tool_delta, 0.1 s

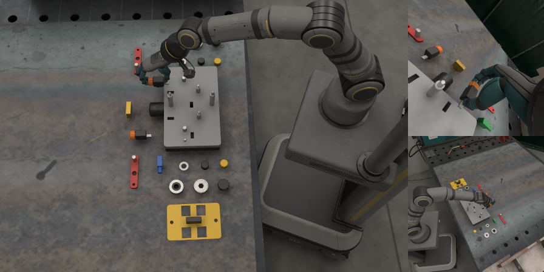R -126 1119 696, 0 100 0, -100 0 -4, 39, tips 13 13 104, 20 64 105, 5 64 105. Base. Camera 1215, 1 91 42, 100 -1 0

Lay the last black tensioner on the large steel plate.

R483538520500500500485t501520496i499490498m500491498 B500500500
